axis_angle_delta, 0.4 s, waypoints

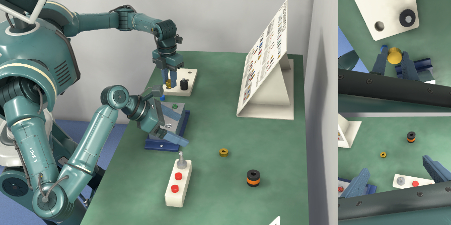R 467 -265 1035, 76 9 -64, 11 -99 0, 110. L 449 151 934, -1 0 -100, 70 -71 -1, 28. Base. Camera 460 -1263 1799, -1 82 -58, 100 -4 -8

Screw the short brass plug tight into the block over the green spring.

right position: 0.0 0.0 0.0
left position: 0.9 -9.7 3.7; rotation: 0.01 0.00 1.00 25.9; gripper: 1.7
